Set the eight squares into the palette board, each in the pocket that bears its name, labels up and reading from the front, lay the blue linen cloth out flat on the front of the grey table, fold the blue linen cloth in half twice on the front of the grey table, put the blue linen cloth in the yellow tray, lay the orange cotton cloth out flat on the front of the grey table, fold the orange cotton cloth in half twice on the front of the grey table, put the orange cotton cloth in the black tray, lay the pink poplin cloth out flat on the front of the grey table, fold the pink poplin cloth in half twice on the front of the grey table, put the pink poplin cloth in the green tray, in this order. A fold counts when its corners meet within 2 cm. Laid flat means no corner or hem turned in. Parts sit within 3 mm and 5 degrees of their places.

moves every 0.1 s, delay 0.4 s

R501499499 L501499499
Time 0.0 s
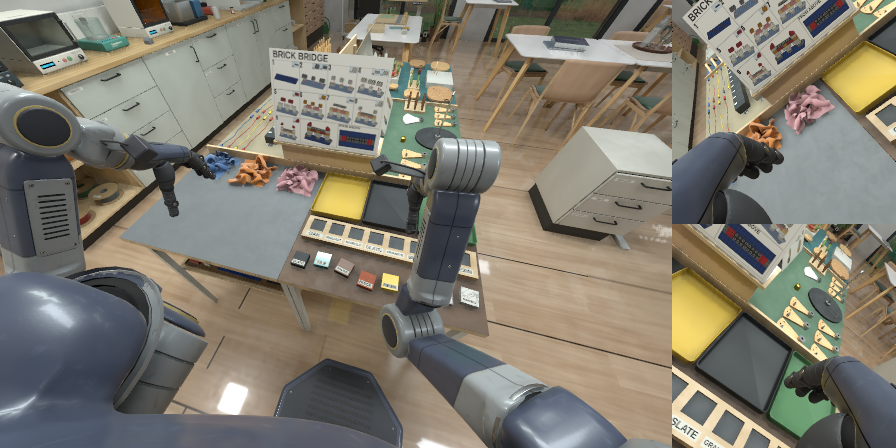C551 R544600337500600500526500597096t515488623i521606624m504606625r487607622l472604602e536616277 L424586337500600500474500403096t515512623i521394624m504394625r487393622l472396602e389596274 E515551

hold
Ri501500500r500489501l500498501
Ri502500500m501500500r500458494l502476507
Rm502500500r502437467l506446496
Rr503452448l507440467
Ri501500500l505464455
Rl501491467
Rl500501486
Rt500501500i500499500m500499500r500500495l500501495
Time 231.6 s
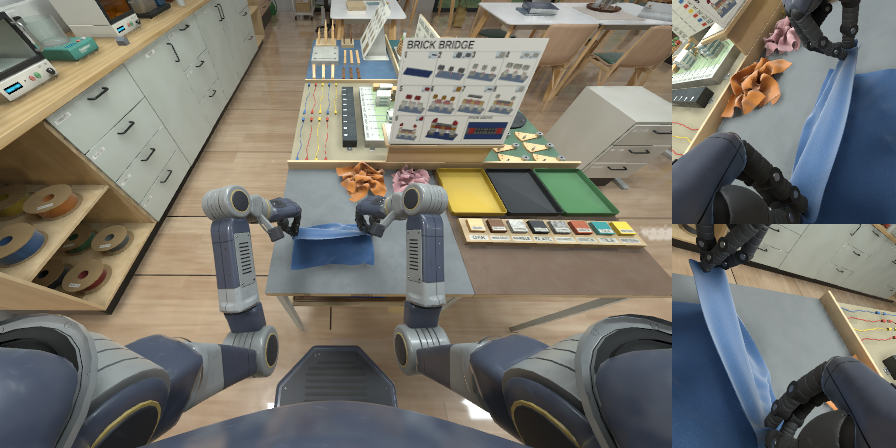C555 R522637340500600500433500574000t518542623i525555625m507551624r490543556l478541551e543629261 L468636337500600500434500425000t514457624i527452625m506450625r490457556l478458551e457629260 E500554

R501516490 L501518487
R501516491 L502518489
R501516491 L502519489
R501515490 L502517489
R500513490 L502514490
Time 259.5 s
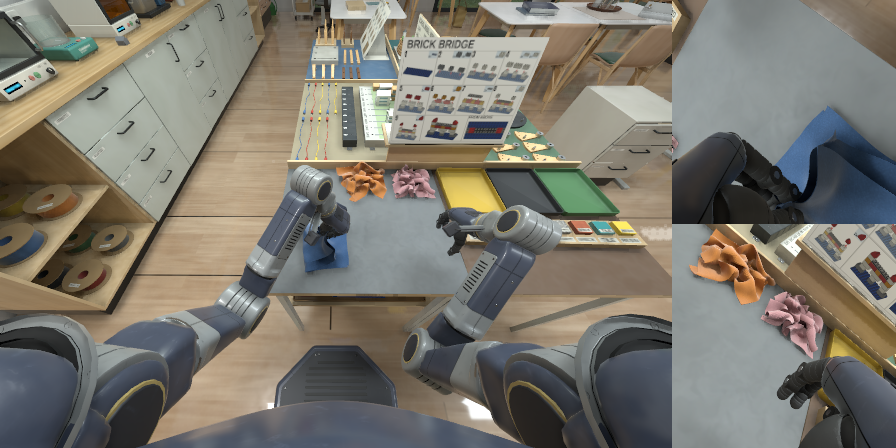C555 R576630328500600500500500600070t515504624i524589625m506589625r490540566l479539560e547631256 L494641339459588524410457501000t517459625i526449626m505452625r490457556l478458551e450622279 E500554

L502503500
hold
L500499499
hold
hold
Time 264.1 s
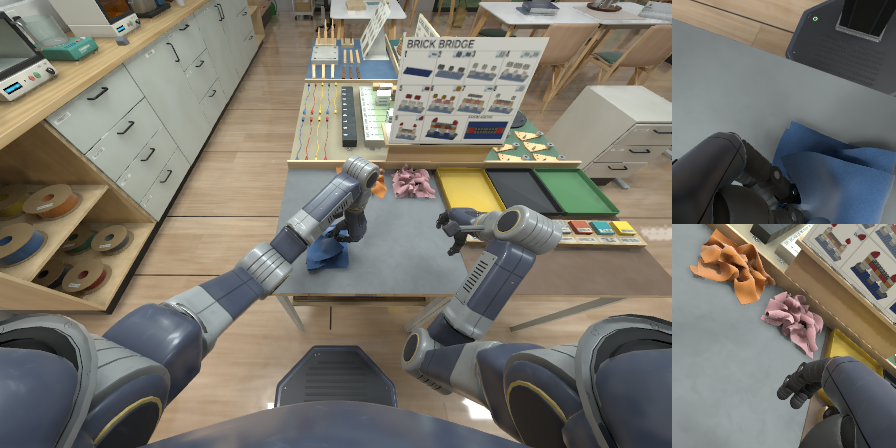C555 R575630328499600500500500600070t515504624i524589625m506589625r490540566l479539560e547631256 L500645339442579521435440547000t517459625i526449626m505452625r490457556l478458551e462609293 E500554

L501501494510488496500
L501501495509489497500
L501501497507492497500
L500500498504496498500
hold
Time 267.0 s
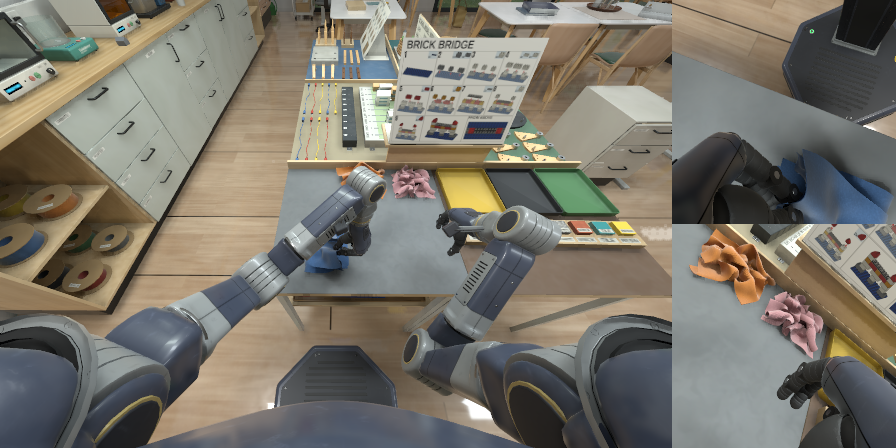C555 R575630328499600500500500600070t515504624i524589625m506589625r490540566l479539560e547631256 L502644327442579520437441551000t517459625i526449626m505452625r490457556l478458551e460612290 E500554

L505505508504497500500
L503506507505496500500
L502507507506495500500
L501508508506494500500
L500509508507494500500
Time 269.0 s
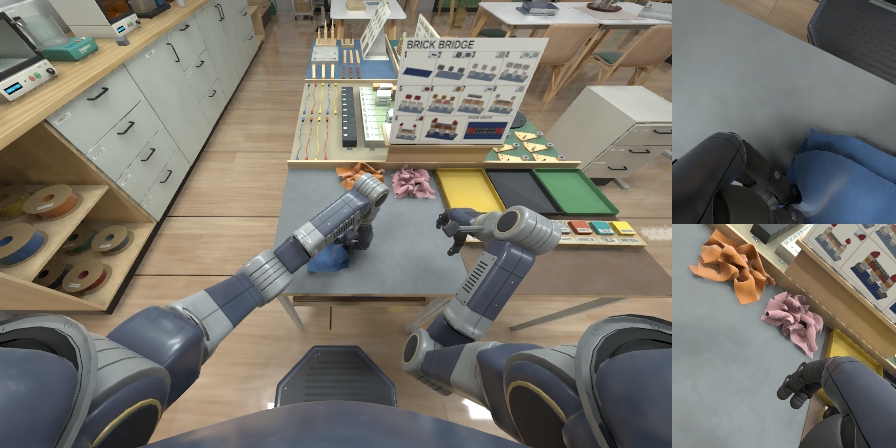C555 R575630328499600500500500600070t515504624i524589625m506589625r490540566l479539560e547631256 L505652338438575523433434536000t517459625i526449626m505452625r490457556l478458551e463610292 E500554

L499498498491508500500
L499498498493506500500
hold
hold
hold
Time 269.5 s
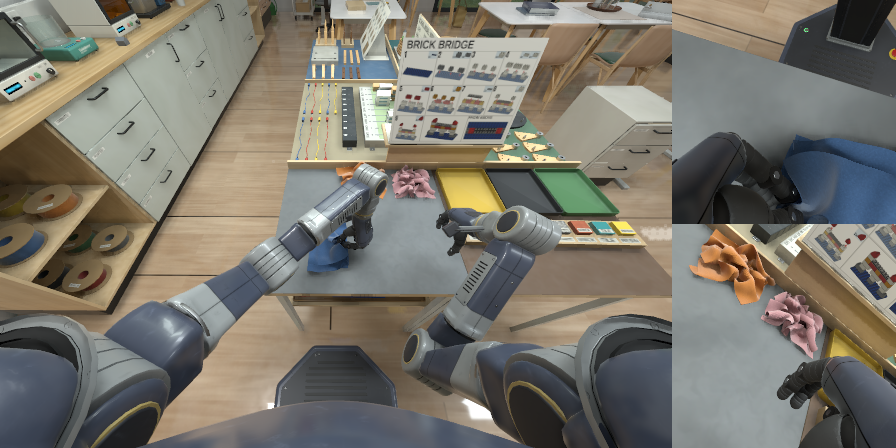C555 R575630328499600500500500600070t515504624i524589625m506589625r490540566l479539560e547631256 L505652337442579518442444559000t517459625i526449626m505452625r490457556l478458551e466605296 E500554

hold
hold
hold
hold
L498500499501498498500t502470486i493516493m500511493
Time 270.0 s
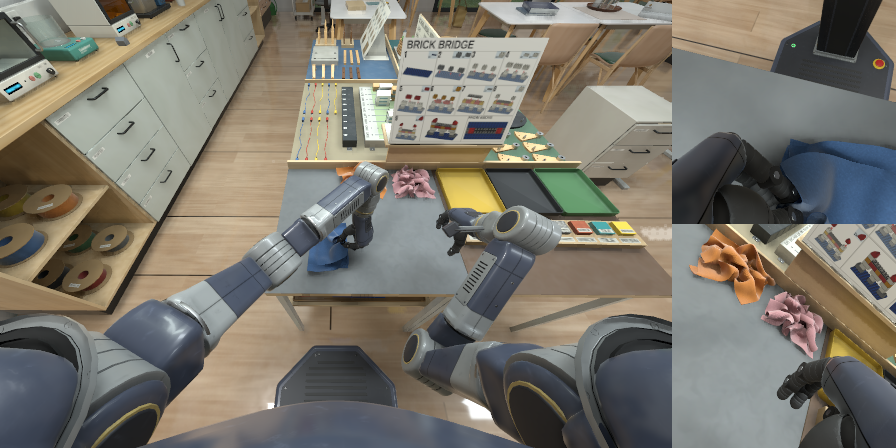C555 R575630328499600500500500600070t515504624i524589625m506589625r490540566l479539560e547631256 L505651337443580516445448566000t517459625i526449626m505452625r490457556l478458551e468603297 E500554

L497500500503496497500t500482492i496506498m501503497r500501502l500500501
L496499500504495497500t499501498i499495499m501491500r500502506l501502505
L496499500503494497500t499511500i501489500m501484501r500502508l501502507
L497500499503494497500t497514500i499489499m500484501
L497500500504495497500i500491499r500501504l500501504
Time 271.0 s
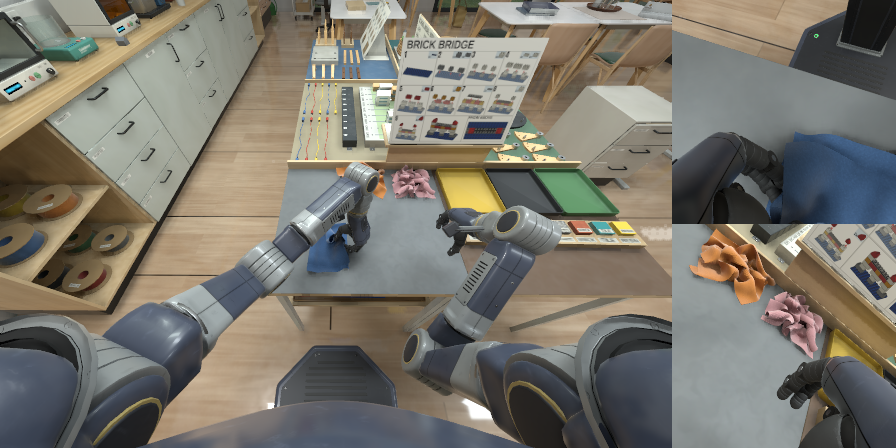C555 R576630328499600500500500600070t515504624i524589625m506589625r490540566l479539560e547631256 L503652337446583515435448555020t515471624i524436626m506435625r490460565l479461559e463607294 E500554

hold
hold
L506500500
L513500500
L518499499
L519498499
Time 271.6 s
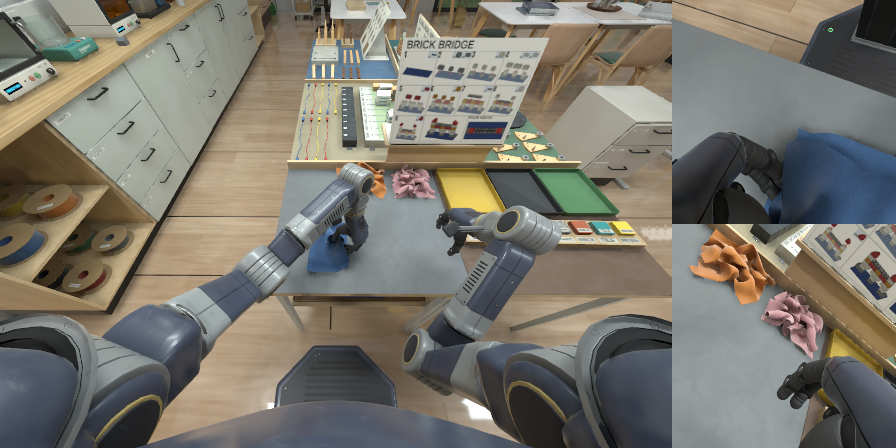C555 R575630328499600500500500600070t515504624i524589625m506589625r490540566l479539560e547631256 L503652337448584515431448550020t515471624i524436625m506435625r490460566l479461560e461609293 E500554

L517496499501499498500
L514495499502497496500
L509493500504494494500
L505492499506492491500
L502492499506490490500
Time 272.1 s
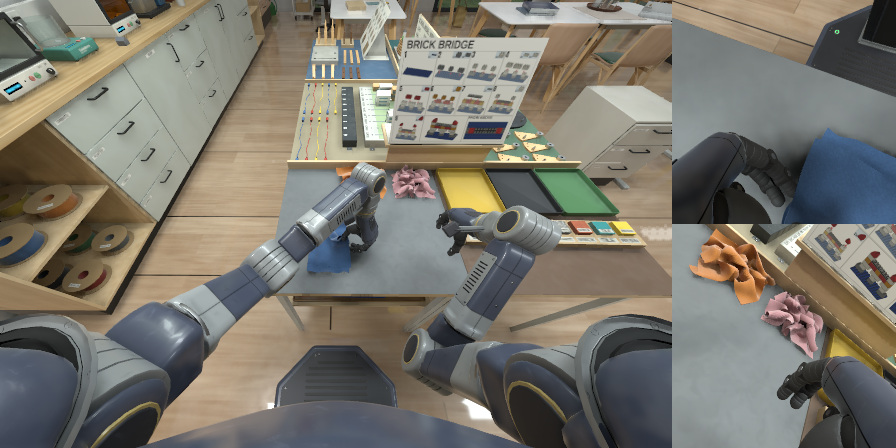C555 R576630328499600500500500600070t515504624i524589625m506589625r490540566l479539560e547631256 L511652337448584515430448550020t515471624i524436625m506435625r490460566l479461560e466606295 E500554

L501492499506490490500
L501491499506490490500
L502490499506490490500
L503490498506490490500
L502491499507490490500
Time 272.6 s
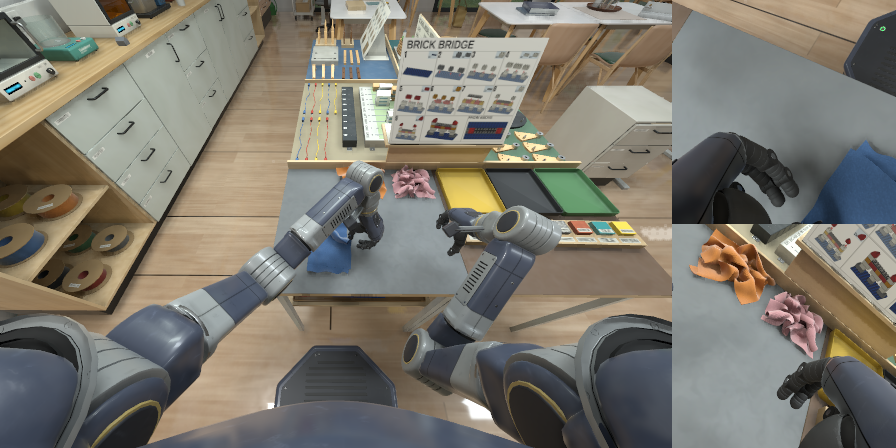C555 R575630328499600500500500600070t515504624i524589625m506589625r490540566l479539560e547631256 L516648337458590516417455535020t515471624i524436625m506435625r490460566l479461560e464609292 E500554

L502491499507490491500
L502491499506490491500
L502492500505492492500
L501494499504494494500
L500497499502497497500
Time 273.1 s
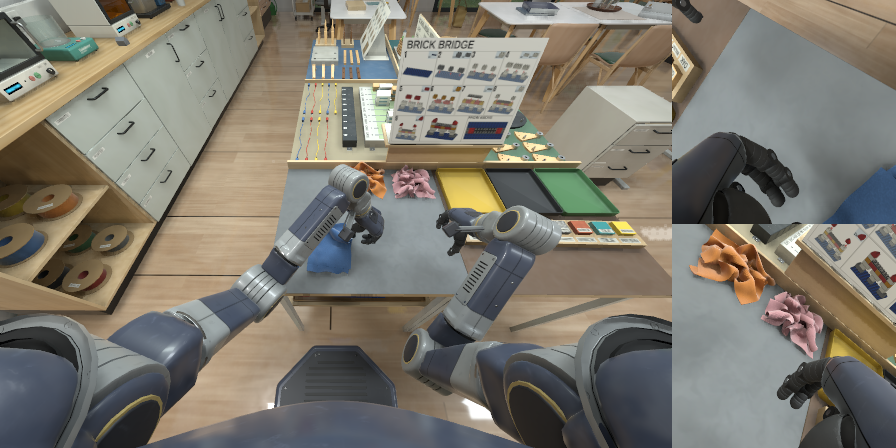C555 R575630328499600500500500600070t515504624i524589625m506589625r490540566l479539560e547631256 L518643337473594521406470513020t515471624i524436625m506435625r490460566l479461560e459617285 E500554

L500499499501499499500
hold
hold
hold
L498499499500497499500t500505500i500495500m500496500
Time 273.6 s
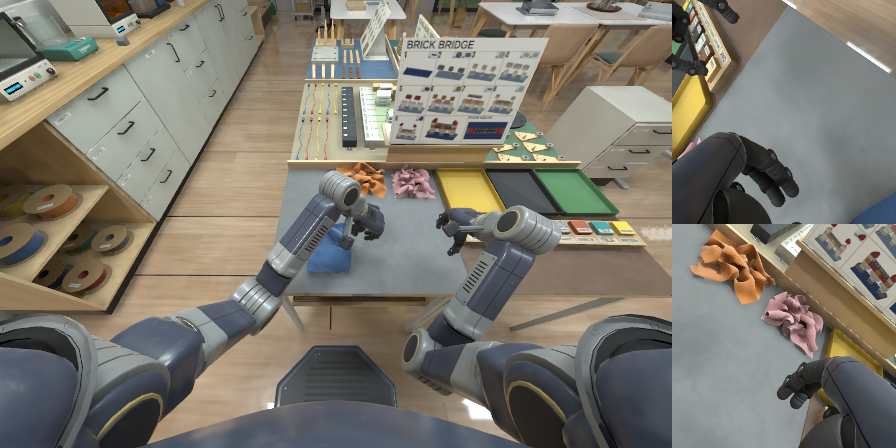C555 R576630328499600500500500600070t515504624i524589625m506589625r490540566l479539560e547631256 L519640338480595524402480500020t515471624i524436625m506435625r490460566l479461560e457621280 E500554

L497499499499494498500t500512500i500488500m500488500
L495499501499489497500
L494498502499486496500
L493498502499484495500
L492499502498483495500
L492499503498482495500
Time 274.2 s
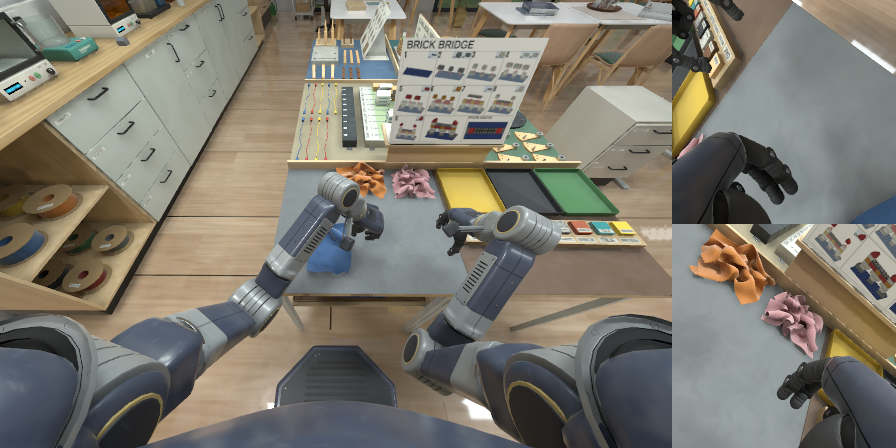C555 R575630328499600500500500600070t515504624i524589625m506589625r490540566l479539560e547631256 L519640338481595523402481496030t515476625i524430625m506430625r490460566l479461560e456621279 E500554

L492499503499482495500
L493499502499483496500
L493500502498483496500
L493500502499483495500
L493500502499483495500
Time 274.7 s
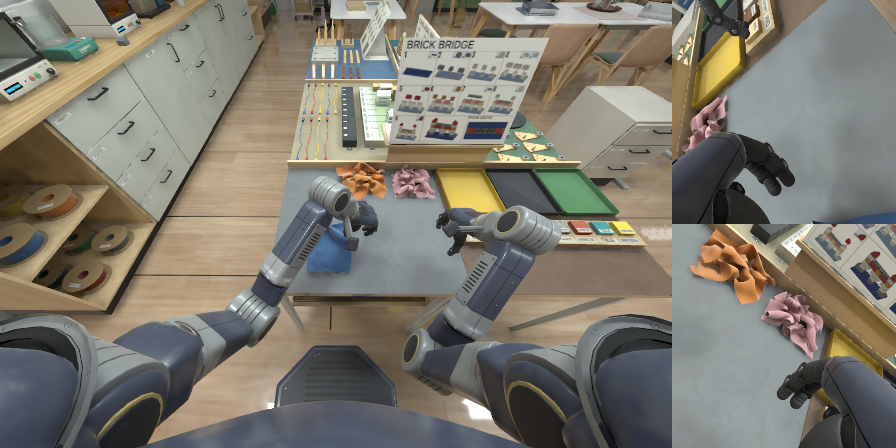C555 R576630328499600500500500600070t515504624i524589625m506589625r490540566l479539560e547631256 L515640339483598514406489467044t515482624i524424625m506423625r490460566l479461560e455624275 E500554

L492500502499482495500
L492499502498482495500
L493500502498483495500
L494500502499483496500
L494501501499483496500
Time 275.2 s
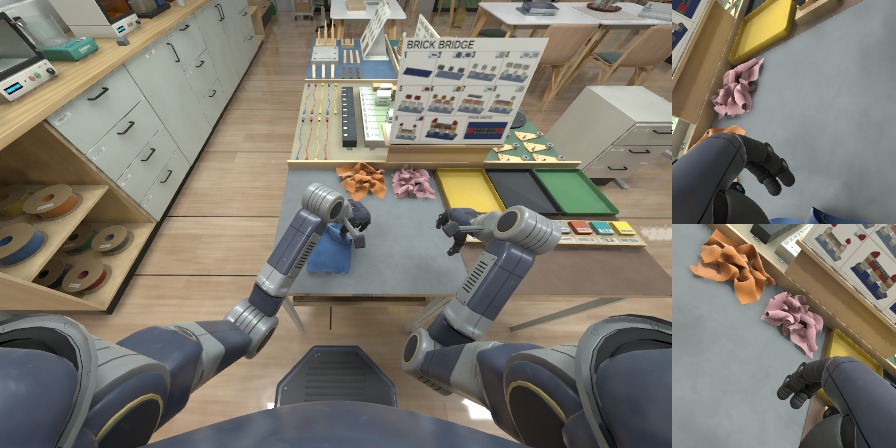C555 R575630328499600500500500600070t515504624i524589625m506589625r490540566l479539560e547631256 L512640340489599507422495438044t515482624i524424625m506423625r490460566l479461560e454626270 E500554

L494502501499484495500
L495508501499489497500
L496514500499494499500
L496518500
L497517500
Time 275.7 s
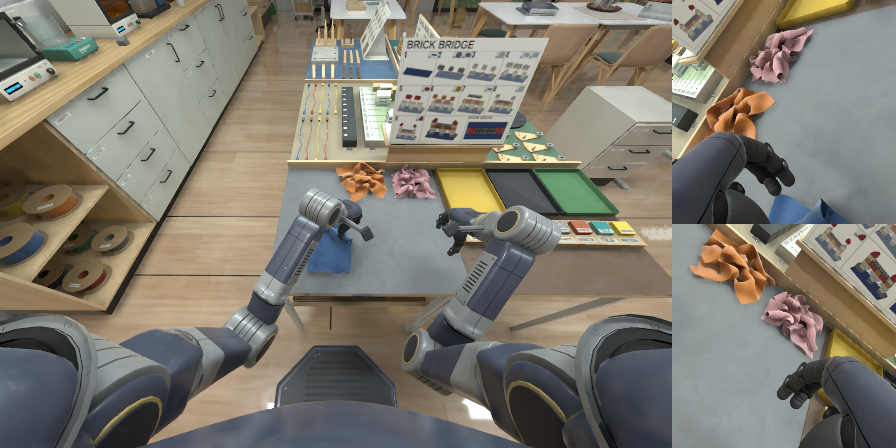C555 R576630328499600500500500600070t515504624i524589625m506589625r490540566l479539560e547631256 L508641342496600501446499416044t515482624i524424625m506423625r490460566l479461560e455628266 E500554

L499513500
L499508499
hold
hold
hold
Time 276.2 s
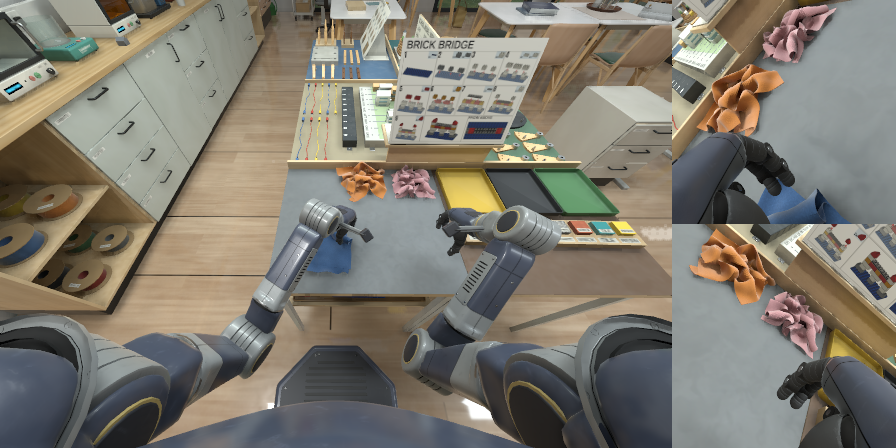C555 R576630328499600500500500600070t515504624i524589625m506589625r490540566l479539560e547631256 L507648342499600500456499410044t515482624i524424625m506423625r490460566l479461560e453629262 E500554

L499500497506500497500t500498500
L498500495511500494500t501491499i500504500m500504499r500500499l500500499
L497500494514500493500t500496500i500503500m500503500r500500501l501500500
L497499494515500493500t500494499i500503500m500503500r500501500
L498500493515500493500t501485497i499508499m500508499r500500497l500500498
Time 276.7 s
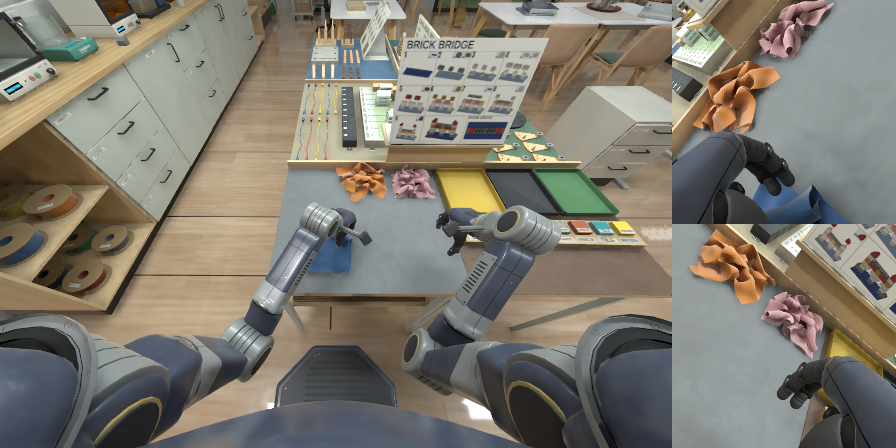C555 R576630328499600500500500600070t515504624i524589625m506589625r490540566l479539560e547631256 L506650342499600500456499410044t515482624i524424625m506423625r490460566l479461560e453629261 E500554

L498500494516500492500t500499500i500501500m500501500r500500499l499500500
L498500495516500492500t500507501r500500501l500500501
L499499497515500493500m500497501
L501499502509500496500t500505501
L503500507503500498500
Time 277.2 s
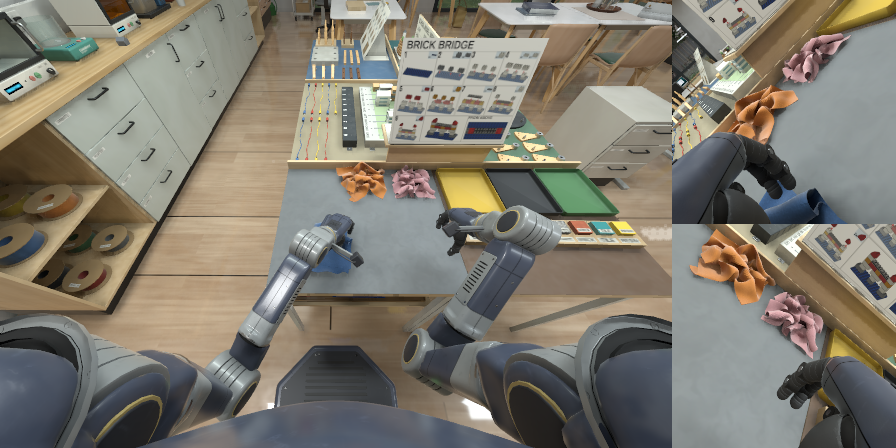C555 R576630328499600500500500600070t515504624i524589625m506589625r490540566l479539560e547631256 L506650341511596524458527414027t515472623i524429625m506429625r490460565l479461559e447633245 E500554

L504499510
L504499510
L504499507
L503500505
hold
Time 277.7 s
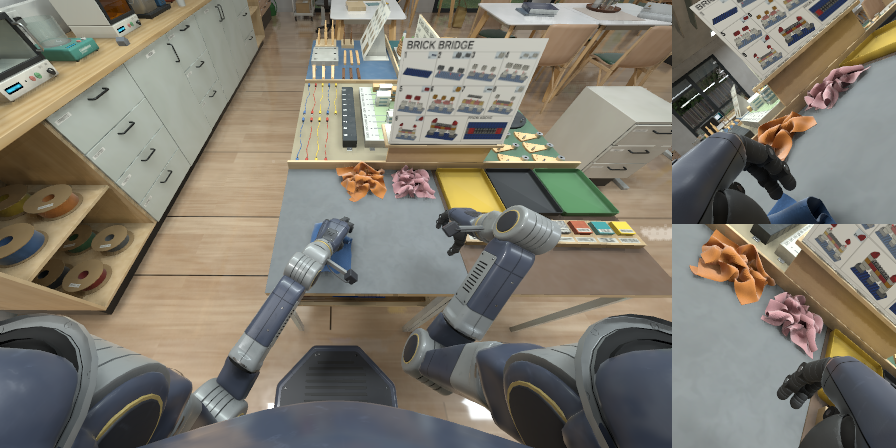C554 R576630328499600500500500600070t515504624i524589625m506589625r490540566l479539560e547631256 L507650342521588543461548421035t515478624i524428625m506428625r490460566l479461560e444632235 E500554

L500499500
L500499499
hold
hold
hold
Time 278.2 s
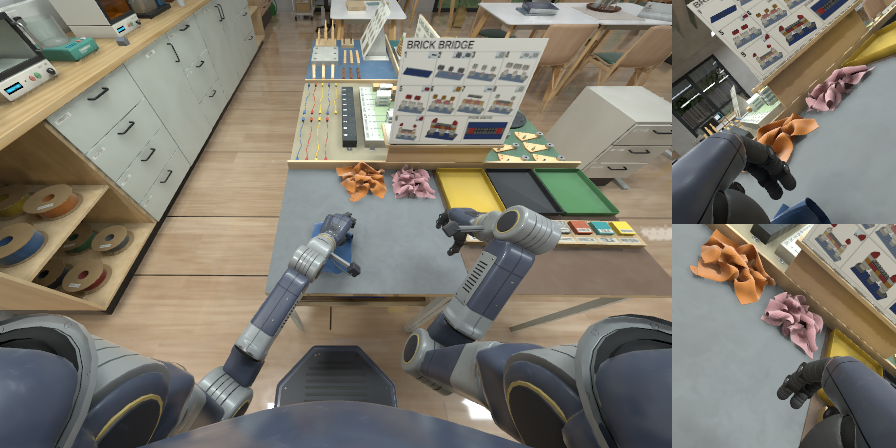C555 R576630328499600500500500600070t515504624i524589625m506589625r490540566l479539560e547631256 L508650346521588543461548421035t515478625i524428625m506428625r490460566l479461560e445633239 E500554

L500500500496500502500t500494500i500504500m500505500
L500501500492500504500
L500500500491500505500t500494500i500504500m500505500
L500500500491500505500t500495500i500504500m500505500
L501500500491500504500t500495500i500504500m500505500
L501500500490500504500t500496500i500504500m500505500
L500500500490500505500t500495500i500504500m500505500
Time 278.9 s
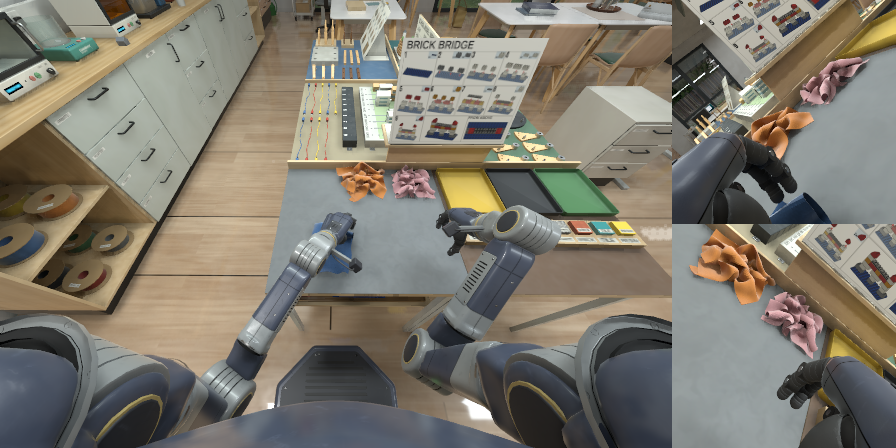C555 R576630328499600500500500600070t515504624i524589625m506589625r490540566l479539560e547631256 L508650346517592536460540418026t515473625i524432625m506432625r490460566l479461560e446633242 E500554

L500500501491500505500t500495500i500504500m500505500
L500500501491500505500t500495500i500504500m500505500
L500500501491500504500t500495500i500504500m500505500
L500500500495500502500t500495500i500504500m500505500
L499500500498500501500t499495500i500505500m500505500
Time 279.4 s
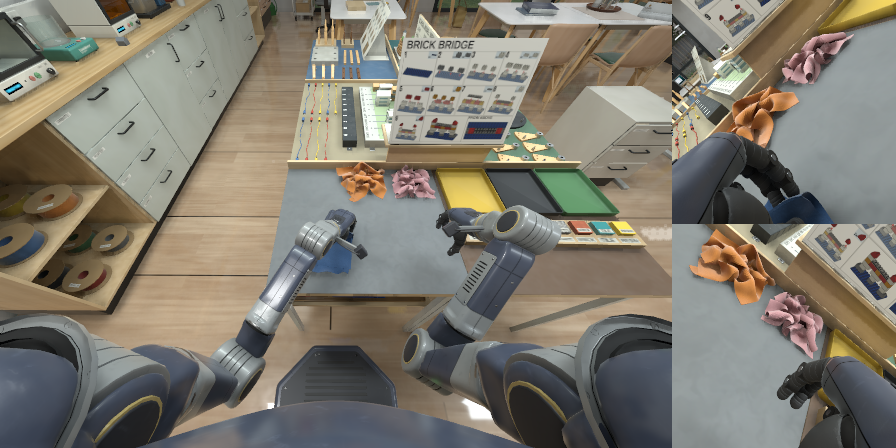C555 R576630328499600500500500600070t515504624i524589625m506589625r490540566l479539560e547631256 L508651346509598519457521412012t515466625i524438625m506440625r490460566l479461560e449632252 E500554

L499499499t499494500i500505500m500505500
Lt500494499i500505500m500506499
Lt500493499i500505500m500507499
Lt500497498i500506499m500503498
Lt500496498m500504498
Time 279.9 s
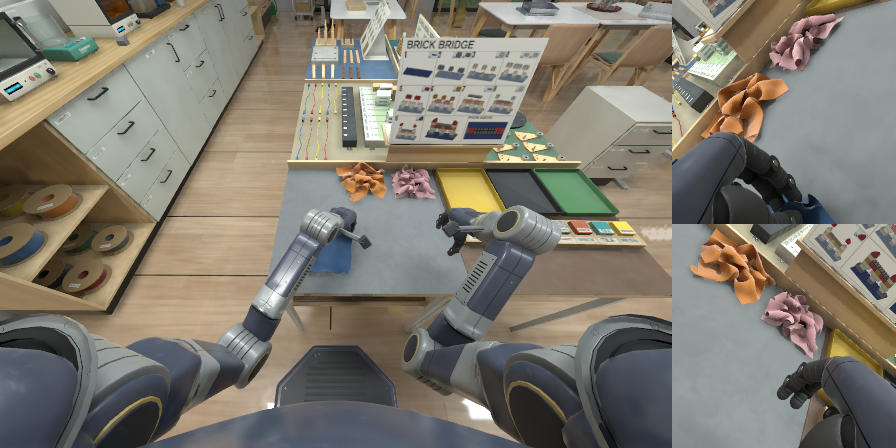C555 R576630328499600500500500600070t515504624i524589625m506589625r490540566l479539560e547631256 L508651346504600509456509411000t515460625i524445625m506447626r490460566l479461560e452630259 E500554

Lt500488497i498505499m499508497r500500499l500500499
Lt501484496i497506498m499509497r500500497l500500497
L499500501498499501500m499509496
L499501505495497502500t501483495i498507498r500500497l501500497
L499500507493496503500r500500497
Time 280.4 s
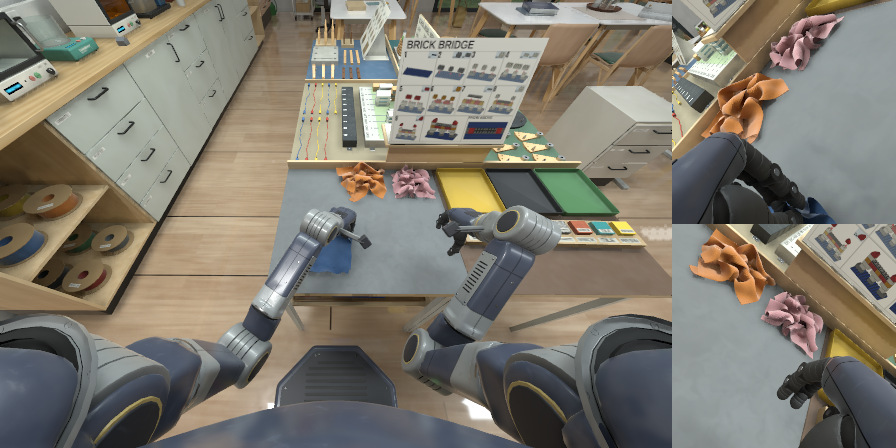C555 R576630328499600500500500600070t515504624i524589625m506589625r490540566l479539560e547631256 L508651346504600509456509411000t515461626i525449626m507449627r490460566l479461560e452630259 E500554

L499499507491495503500l501499498
L499498507491495503500r500500497l500500498
L499498507491495504500l500500498
L499499507490495504500r500499497l500500498
L499499507490494504500l500499498
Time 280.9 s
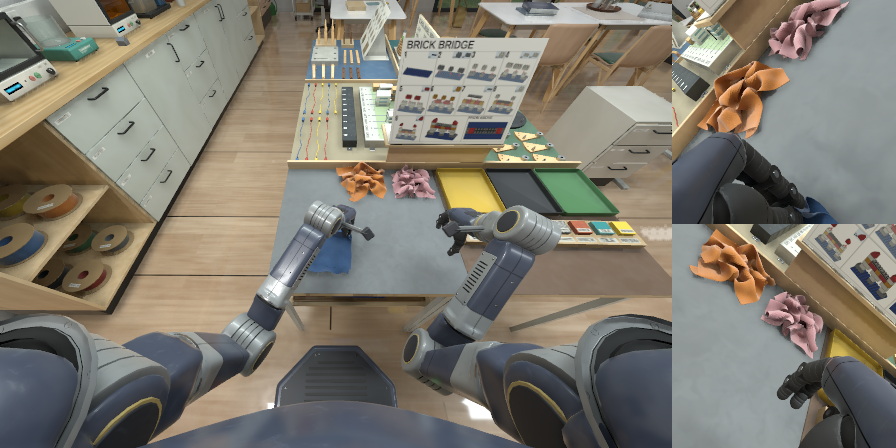C555 R576630328499600500500500600070t515504624i524589625m506589625r490540566l479539560e547631256 L508652348500600500460500408000t515460626i524449626m507449628r490460561l479461556e454629264 E500554

L498500507491494503500r500499498
L498501506491494502500r500499498l500499499
L498501505491493502500l500499499
L498500505492493502500r500499499
L497501506492493502500r499498499l500499499
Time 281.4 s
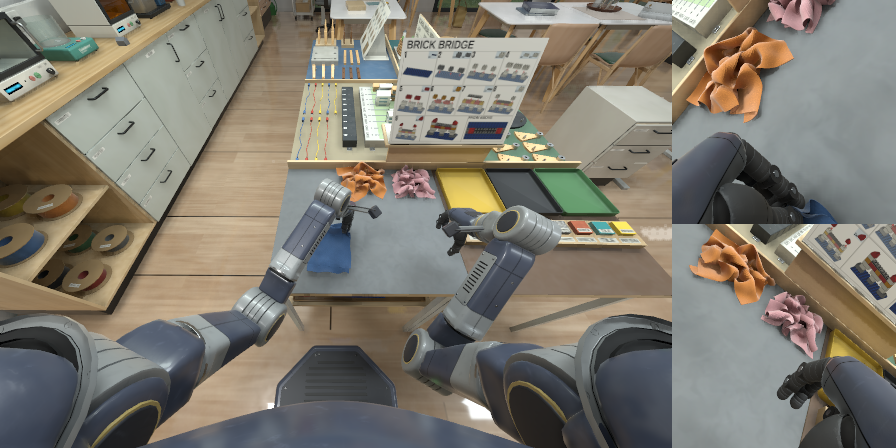C555 R576630328499600500500500600070t515504624i524589625m506589625r490540566l479539560e547631256 L507651351494598482471481406000t515460626i524449626m507449628r490459558l479460552e459623275 E500554

L497501506491493502500
L498501505492493502500
L498501504494495501500
L498501501497497501500
L499500500499498500500
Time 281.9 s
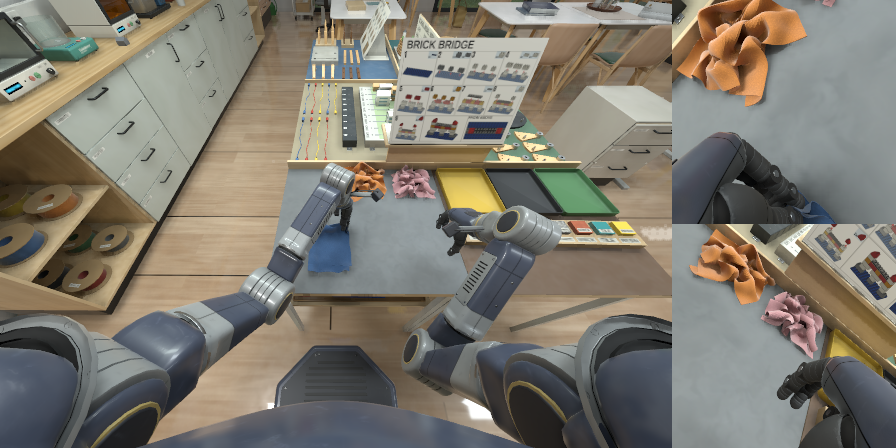C555 R576630328499600500500500600070t515504624i524589625m506589625r490540566l479539560e547631256 L506652354494593464484464408000t515460626i524449626m507449628r490457556l478458551e464616284 E500554

hold
hold
hold
hold
L498499501499499500500
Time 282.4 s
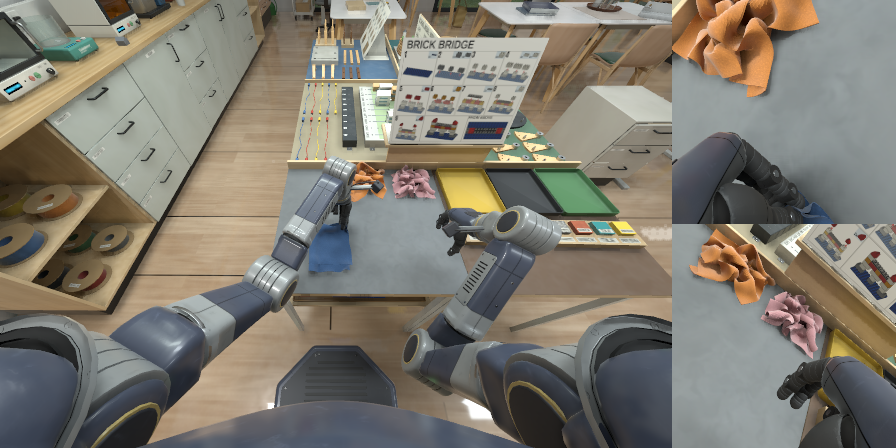C555 R575630328499600500500500600070t515504624i524589625m506589625r490540566l479539560e547631256 L506653355495590456491456411000t515460626i524449626m507449628r489457556l478458551e466612289 E500554

L497500502498499500500
L497500504498498500500
L497500504498497500500
L498500503498498500500
L499500503498498500500
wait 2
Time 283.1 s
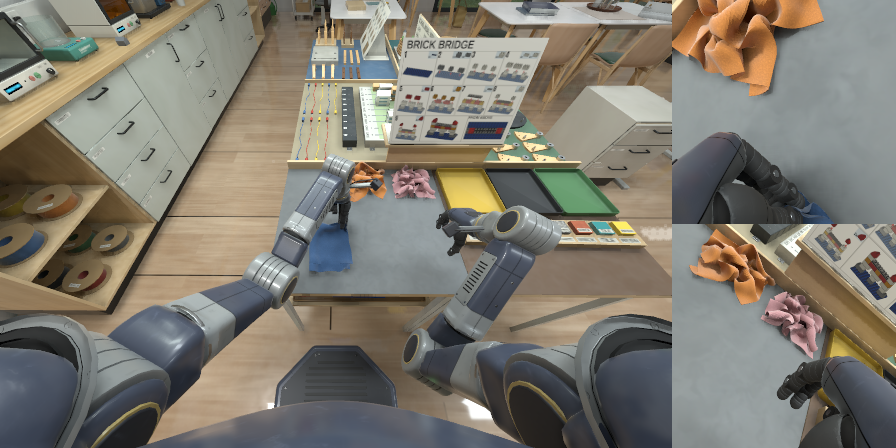C555 R575630328499600500500500600070t515504624i524589625m506589625r490540566l479539560e547631256 L505653357496589454493454411000t515460626i524449626m507449628r489457556l478458551e466610290 E500554

L499499499
hold
L499499499
Lt500490497i499503499m499504497r500501502l500501501
L500498500t500502498i500491501m500494497r500502506l501502505
L500497501t500510499i499489500m500488498r500501506l501501506
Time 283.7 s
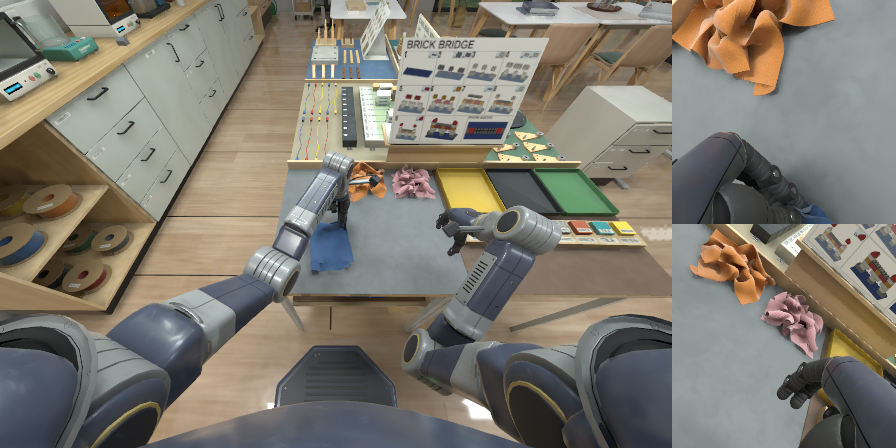C555 R575630328499600500500500600070t515504624i524589625m506589625r490540566l479539560e547631256 L505653358498588452496452413000t515460626i524449626m507449628r489457556l478458551e467608292 E500554

Lt500512499i500487500m500488499r500501507l501502507
L499499500i500493499
Lt500503499m500498500r500501503
hold
hold
hold
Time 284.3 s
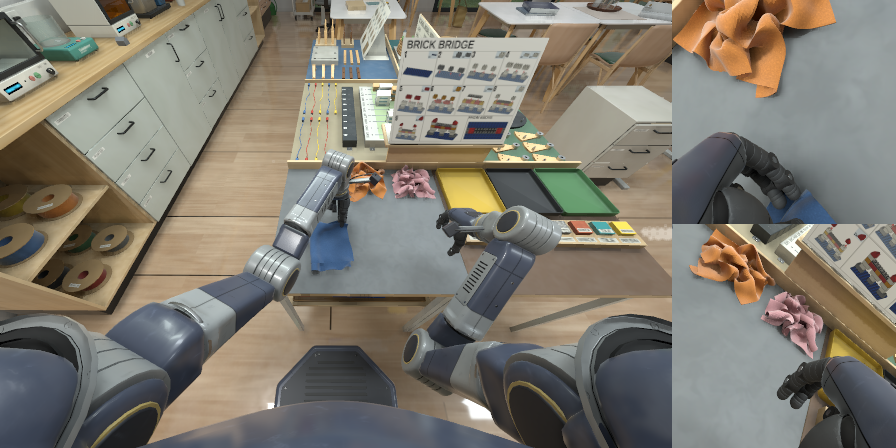C555 R576630328499600500500500600070t515504624i524589625m506589625r490540566l479539560e547631256 L505652359498588452496452413018t515469625i524436626m507436625r490459564l479461558e467607293 E500554

hold
L499498505505500500500
L498497512509500500500
L498495513511501499500
L499491510512501499500
L499485503512501499500
L499479496512502499500
